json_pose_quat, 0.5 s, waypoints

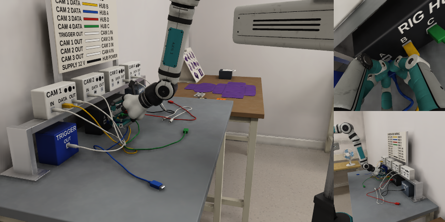R 661 344 58, 60 59 -54, -38 -37 -84, 13, tips 0 -10 141, 11 -3 141, 14 9 143, -14 8 143, -11 -3 142. Base. Camera -347 652 401, 84 -45 -29, -47 -88 0
{"arm": {"position": [0.661, 0.344, 0.058], "rotation": [0.444, -0.808, 0.340, -0.186], "gripper": 0.013, "thumb": [0.000, -0.010, 0.141], "index": [0.011, -0.003, 0.141], "middle": [0.014, 0.009, 0.143], "ring": [-0.014, 0.008, 0.143], "little": [-0.011, -0.003, 0.142]}, "base": [0.000, 0.000, 0.000]}

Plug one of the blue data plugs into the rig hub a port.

{"arm": {"position": [0.665, 0.348, 0.058], "gripper": 0.000, "thumb": [0.000, -0.006, 0.138], "index": [0.001, 0.000, 0.134], "middle": [0.000, 0.001, 0.135], "ring": [0.000, 0.000, 0.134], "little": [0.000, 0.000, 0.135]}}
